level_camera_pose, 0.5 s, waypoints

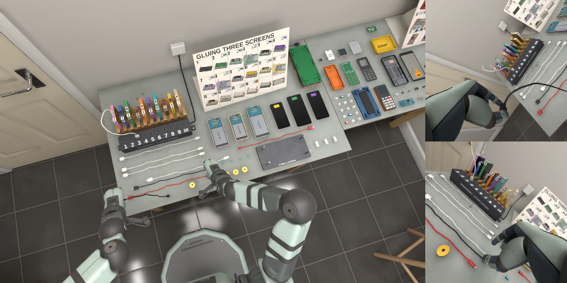R 1 1141 184, -17 98 -5, -28 0 96, 13, tips 12 21 104, 12 57 105, 5 37 63, -8 34 55. L -279 946 57, -14 99 -4, 28 0 -96, 5, tips 13 -26 104, 13 -50 106, 5 -38 53, -8 -36 47. Base. Camera 1253, 2 96 26, 100 -2 0
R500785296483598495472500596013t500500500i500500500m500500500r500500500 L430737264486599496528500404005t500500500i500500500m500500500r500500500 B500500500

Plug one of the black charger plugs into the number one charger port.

L430737264486599496528500404000t501489497i502511496r500501501
